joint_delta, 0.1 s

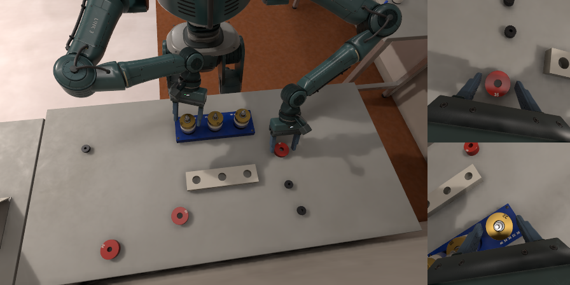R joints 79 25 -110 132 -137 98 132, 339 -98 92, 47 -16 -87, -34 -94 -1, 73. L joints 75 56 -110 115 -147 56 83, 460 239 29, 50 -1 -87, 0 -100 1, 72. Torso joints 467. Base. Camera 729 -79 787, -39 8 -92, 13 99 3

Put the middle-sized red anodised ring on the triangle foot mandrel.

R516503523516529515495500 L485494500488485493507472 B500500500
